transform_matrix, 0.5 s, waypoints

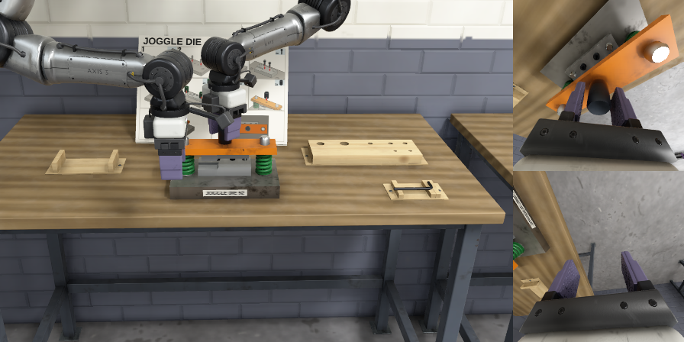R 222 -128 173, 1 0 -100, 96 -28 1, 68. L 17 30 142, 0 0 -100, 90 43 0, 42. Base. Camera 1181 -300 636, -85 30 -44, 32 95 2
right matrix: 0.278 0.960 0.008 0.222 0.960 -0.278 -0.001 -0.128 0.001 0.008 -1.000 0.173; gripper: 0.068
left matrix: -0.426 0.905 -0.005 0.017 0.905 0.426 0.004 0.030 0.005 -0.003 -1.000 0.142; gripper: 0.042
base: 0.000 0.000 0.000

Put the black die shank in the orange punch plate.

right matrix: 0.278 0.960 0.009 0.223 0.960 -0.278 -0.001 -0.128 0.001 0.009 -1.000 0.173
left matrix: -0.998 -0.059 0.000 0.018 -0.059 0.998 -0.001 0.029 0.000 -0.001 -1.000 0.142
